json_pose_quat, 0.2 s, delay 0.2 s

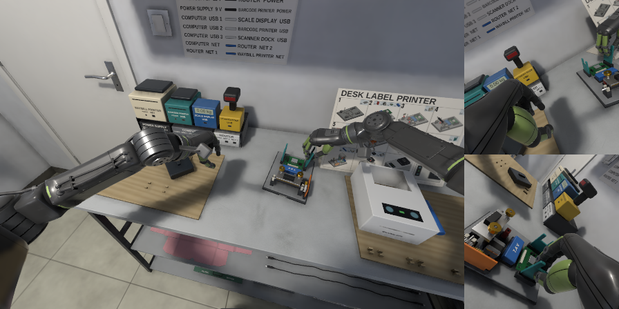R 603 -286 900, 14 12 -98, 44 88 17, 0, tips 14 39 124, 23 53 125, 6 54 125, -10 43 56, -22 42 50. L 518 51 973, 16 -31 -94, -91 32 -26, 17, tips 15 -24 124, 15 -69 126, 6 -44 74, -10 -41 66, -21 -39 60. Base. Head 0 43. Camera 106 -1 1381, 72 0 -69, 0 -100 0
{"right": {"position": [0.603, -0.286, 0.900], "rotation": [0.055, 0.234, 0.968, 0.077], "gripper": 0.000, "thumb": [0.014, 0.039, 0.124], "index": [0.023, 0.053, 0.125], "middle": [0.006, 0.054, 0.125], "ring": [-0.010, 0.043, 0.056], "little": [-0.022, 0.042, 0.050]}, "left": {"position": [0.518, 0.051, 0.973], "rotation": [0.024, 0.559, -0.811, 0.174], "gripper": 0.017, "thumb": [0.015, -0.024, 0.124], "index": [0.015, -0.069, 0.126], "middle": [0.006, -0.044, 0.074], "ring": [-0.010, -0.041, 0.066], "little": [-0.021, -0.039, 0.060]}, "base": [0.000, 0.000, 0.000], "head": [0.000, 0.758]}

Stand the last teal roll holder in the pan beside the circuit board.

{"right": {"position": [0.602, -0.287, 0.901], "rotation": [0.071, 0.252, 0.961, 0.093], "thumb": [0.020, 0.067, 0.111], "index": [0.020, 0.039, 0.119], "middle": [0.005, 0.041, 0.118], "ring": [-0.010, 0.044, 0.056]}, "left": {"thumb": [0.015, -0.025, 0.124], "middle": [0.006, -0.043, 0.074]}}
